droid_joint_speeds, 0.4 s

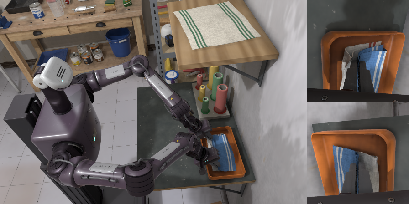R joints 102 21 -122 80 -47 -15 60, 680 -111 35, 57 0 -82, -82 1 -57, 3. L joints 101 11 -122 74 -49 -13 64, 681 50 33, 57 0 -82, 82 -2 57, 2. Torso joints 643. Base. Camera 472 -677 1114, -5 69 -72, 99 -5 -12

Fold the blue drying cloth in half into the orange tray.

[0.00, 0.02, 0.00, 0.04, 0.01, -0.04, 0.01, 1.00, 0.00, 0.01, 0.00, 0.02, -0.01, -0.01, 0.01, 1.00, 0.000, 0.000, 0.000, 0.000]
